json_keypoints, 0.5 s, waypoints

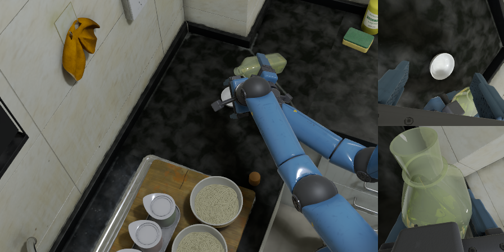R 606 -516 106, 53 -82 -24, -24 -41 88, 66. L 619 -320 165, 42 -34 -84, 49 -70 52, 92. Camera 332 459 1358, 26 -46 -85, -91 -40 -7
{"right": {"points": [542.8, -418.1, 134.4, 616.4, -498.5, 68.3, 596.2, -533.4, 143.8]}, "left": {"points": [568.9, -279.4, 266.3, 646.3, -358.9, 194.0, 591.7, -280.5, 135.9]}}

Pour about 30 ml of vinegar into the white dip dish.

{"right": {"points": [542.3, -418.1, 102.2, 609.2, -510.8, 49.6, 598.2, -529.0, 122.3]}, "left": {"points": [568.6, -279.1, 266.6, 645.9, -358.6, 194.3, 591.4, -280.2, 136.2]}}
